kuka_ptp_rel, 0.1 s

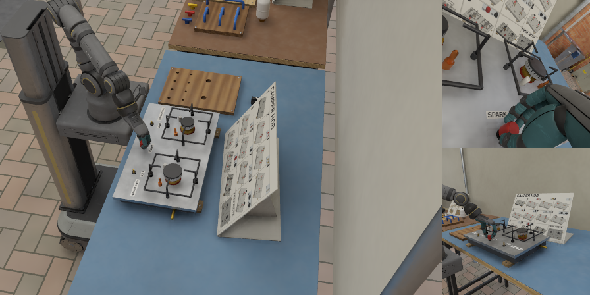R joints 26 -28 -20 143 -17 28 11, 277 -224 69, 0 1 -100, 70 -71 -1, 12, tips 12 26 104, 20 49 105, 5 51 105. Torso joints 461. Base. Camera 669 -1190 1229, -9 65 -76, 99 17 3

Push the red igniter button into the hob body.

PTP_REL {A1 0.02, A2 0.10, A3 -0.01, A4 0.13, A5 -0.03, A6 -0.23, A7 0.03}
GRIP(0.0)
